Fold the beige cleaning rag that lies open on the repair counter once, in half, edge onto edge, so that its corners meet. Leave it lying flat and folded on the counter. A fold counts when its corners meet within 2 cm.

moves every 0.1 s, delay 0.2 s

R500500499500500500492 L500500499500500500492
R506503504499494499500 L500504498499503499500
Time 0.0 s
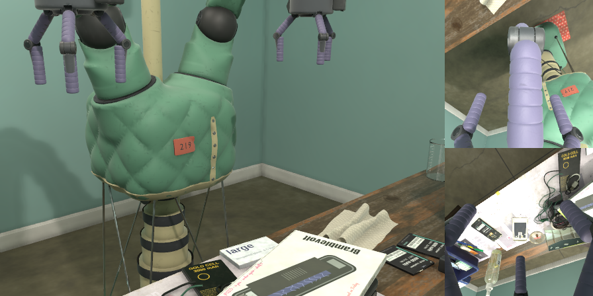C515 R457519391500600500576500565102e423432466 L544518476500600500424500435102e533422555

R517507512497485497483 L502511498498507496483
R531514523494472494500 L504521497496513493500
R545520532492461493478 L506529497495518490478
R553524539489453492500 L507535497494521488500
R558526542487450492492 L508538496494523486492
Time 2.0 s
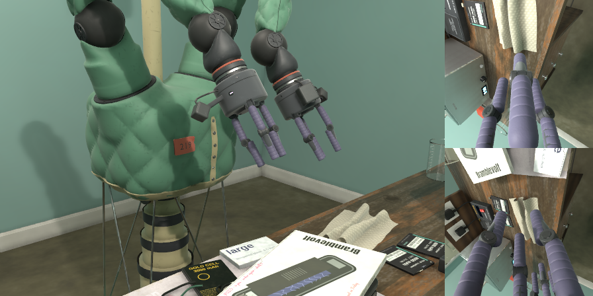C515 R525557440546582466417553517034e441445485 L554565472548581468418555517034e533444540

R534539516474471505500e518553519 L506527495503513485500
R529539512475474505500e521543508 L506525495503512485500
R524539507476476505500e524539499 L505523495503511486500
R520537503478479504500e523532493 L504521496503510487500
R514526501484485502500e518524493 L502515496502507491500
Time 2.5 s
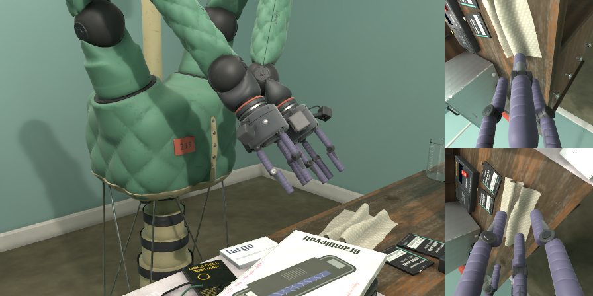C515 R538573447554573459416544467034e449463491 L556575471558572462435569533034e533455533

R507515500 L501509498
R503505498 L500503499500502498500
hold
hold
hold
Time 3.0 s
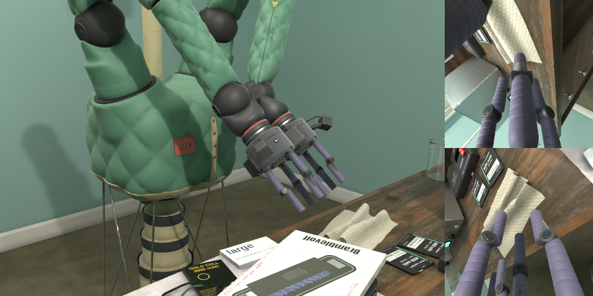C515 R541579448559568456421536451034e453469489 L557579470561568459443573538034e534460531

hold
hold
R499500498 L500499498
R499500497
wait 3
R507508492500503500500e515505491 L507509493
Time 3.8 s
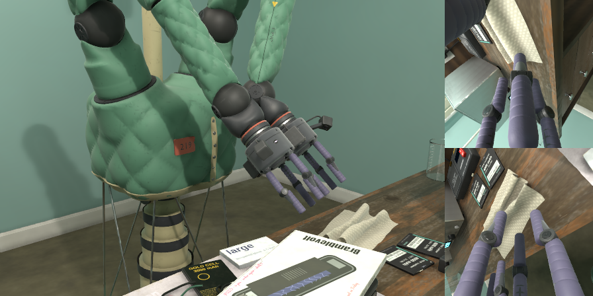C515 R541579447559568456421537451034e453470489 L557579470561568459443573538034e534460531

R514517486500505500500e527511483 L513518488
R518525484500505500500e532515479 L517525485
R517527485500504500500 L516526486
R511525490 L511524490
R506521494 L506521494500501500500
R498514500500502500500 L502514498500504500500
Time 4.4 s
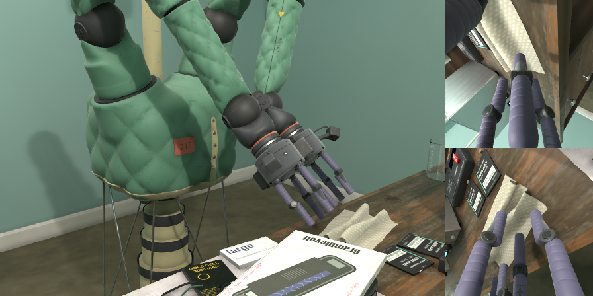C515 R546586443556568453419536455034e462475482 L562586466561568459443573538034e537468528

R493507504500505500500 L499507500500509500500
R487506509500507500500 L496505503500513500500
R485506512501507501490 L494505503501515500494
R485506513501505501490 L493506503501515501500
R488506513501503501490 L492506502501514501487
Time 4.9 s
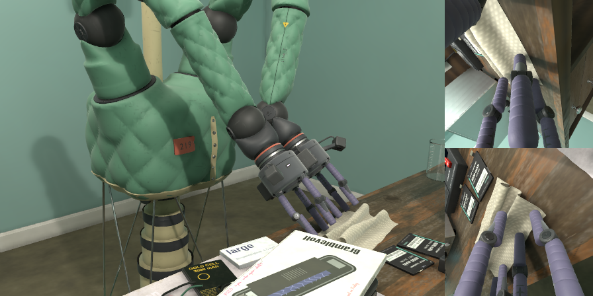C515 R546590443554567450417537459034e464477483 L563590465558567454447574542034e540470529

R491507511501500501500e502499501 L491507501501513501500
R494507510501498501500 L492507500501511501485
R497507507501497501490 L494506499501508501500
R498507506501496501490 L494505499501507501485
R500508507501494502490 L493507498501507501500
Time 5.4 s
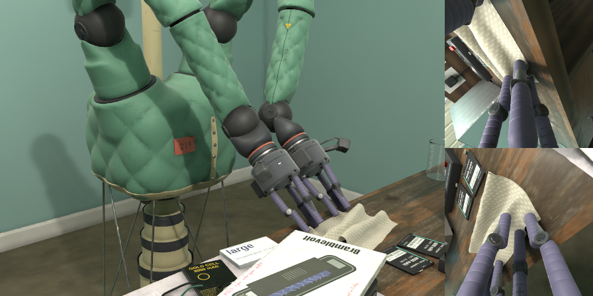C515 R543590447554567449416537461023e463476484 L561591465549567444456574551015e543471533

R500509508501493502490 L493507498501507500500
R500509507
R499509505502496501500 L495505499501504501500
L496505500501502501500
hold
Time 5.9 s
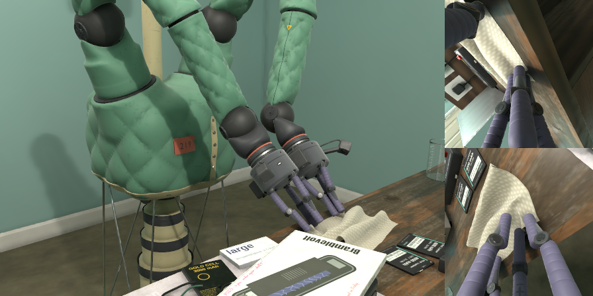C515 R543591448556567452418536455021e463477483 L559591465545567441460574554004e544471533

R499506502502499501491
R499506502502499501493
R499506502501500501493
R498506502501500501493
hold
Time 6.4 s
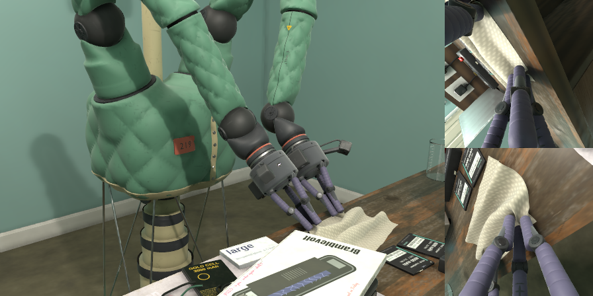C515 R543591449557567453419536454004e463477483 L559591465544567440460574554004e544471534

hold
hold
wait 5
R499500502504501501500 L497500500502499504500
R499492502507502502500 L497492500502498506500
R499478502509501505500 L497477500506499509500
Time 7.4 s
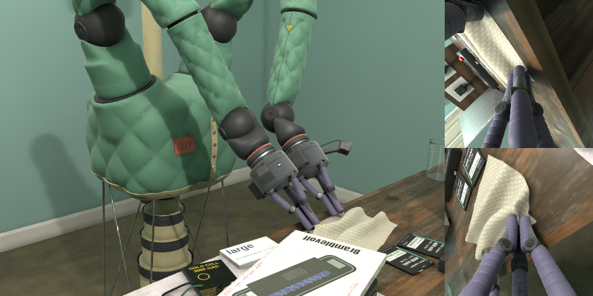C515 R543591449557567452419536455004e463477483 L559591465544567441460574554004e544471534

R498461501510500508500 L498461500509500509500
R497450502510499510500 L497450502511501509500
R495447505511498511500 L494447504513502510500
R494448507511497512500 L493448505513502510500
R493449508511497512500e501439490 L491448506512503510500
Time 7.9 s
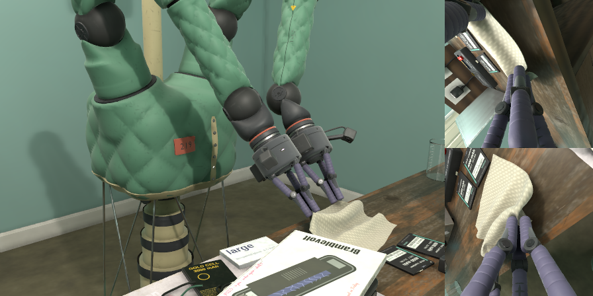C515 R542579450549578461415533460004e461461482 L558579466536578449452563561004e543455538

R491450510510497511500e499443493 L489450507512503509500
R489451512509497510500e497447496 L487450510511504508500
R486450515508496509500e493448499 L485450512510504507500
R485455516507496508500e490455503 L484454514509504507500
R487466514506497507500 L485466512507503505500
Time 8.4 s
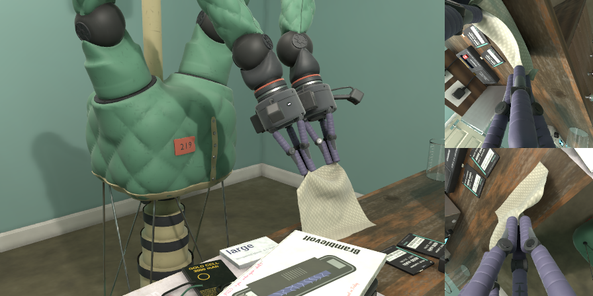C515 R539559453539588472412526460004e460439479 L555559469525588460448547571004e541436545

R490479511 L488479509505502504500
R494491506503499503500
hold
L499498500
hold
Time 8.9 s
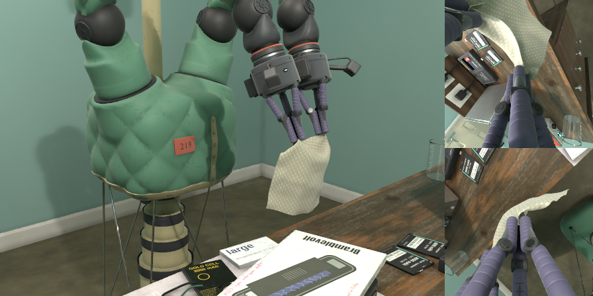C515 R536550457534591478412523459004e457430480 L551550473520592465448540575004e540428549

R499499499
hold
hold
hold
hold
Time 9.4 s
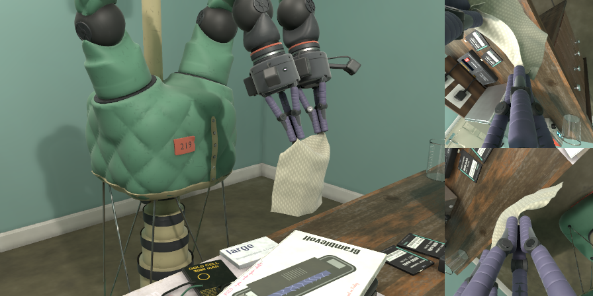C515 R535550457534592479412523459004e457430480 L551550473520592465448540575004e540428549

hold
hold
hold
hold
hold
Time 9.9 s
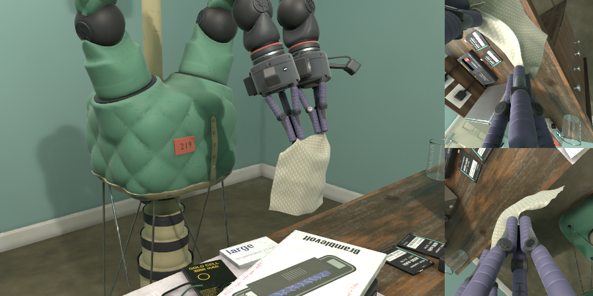C515 R535550457534592479412523459004e457430480 L551550473520592465448540575004e540428549

hold
hold
hold
hold
hold
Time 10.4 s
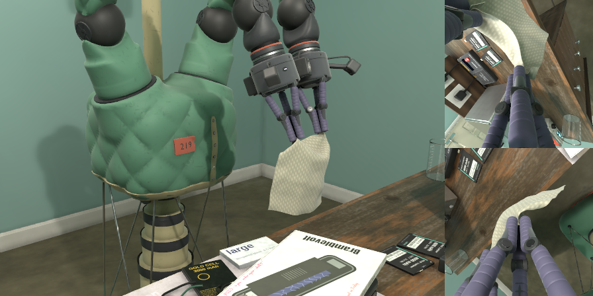C515 R535550457534592479412523459004e457430480 L551550473520592465448540575004e540428549

hold
hold
hold
hold
hold
